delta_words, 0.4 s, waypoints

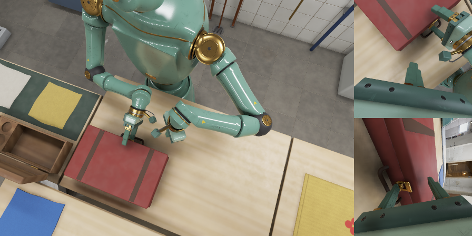R -214 976 197, -32 50 -80, -19 -86 -47, 75. L -31 867 197, -25 97 -8, -30 0 95, 0. Base. Camera 1060, 0 96 29, 100 0 0

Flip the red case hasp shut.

R left 1 down 2 near 3 tipaway 0 L near 1 open 1 B500500500
